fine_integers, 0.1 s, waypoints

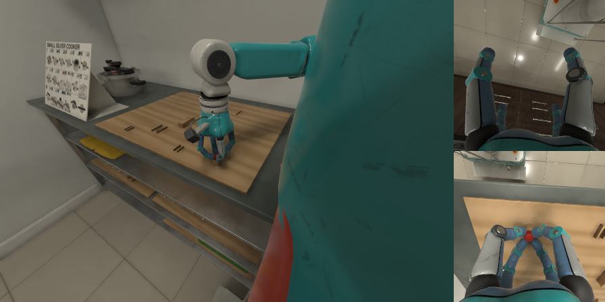R 297 -331 42, -1 0 -100, 76 -65 -1, 16, tips 0 -16 121, 14 0 121, 0 13 121, -13 0 121. L 302 298 145, 0 0 -100, -50 -87 0, 126, tips 0 73 123, 73 0 123, 0 -73 123, -73 0 123. Base. Head -60 38. Camera 119 -75 297, 39 -68 -62, -87 -50 0
29737,-33110,4228,-28523,-13027,45,1583,0,-1609,12128,1402,0,12083,0,1314,12073,-1341,0,12086,30176,29793,14548,-30327,8113,8,12610,0,7271,12312,7278,0,12309,0,-7279,12309,-7277,0,12310,0,0,0,-10463,6624

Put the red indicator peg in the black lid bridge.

29665,-33137,4126,-28595,-13068,22,2484,0,-1879,12281,1949,0,12331,0,1966,12324,-1986,0,12334,30182,29791,14548,-30327,8113,-37,12610,0,7274,12311,7281,0,12308,0,-7281,12308,-7279,0,12308,-41,5,-8,-10435,6627
